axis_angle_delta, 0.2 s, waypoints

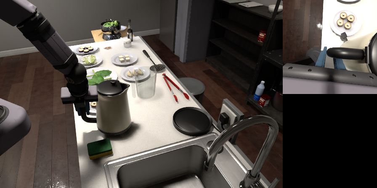R 340 -135 117, 25 31 -92, 63 -77 -9, 24. Camera -159 -691 714, 71 39 -59, 46 -89 -3

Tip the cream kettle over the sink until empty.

position: 0.1 -0.1 3.9; rotation: -0.59 -0.81 0.00 4.0; gripper: 0.0
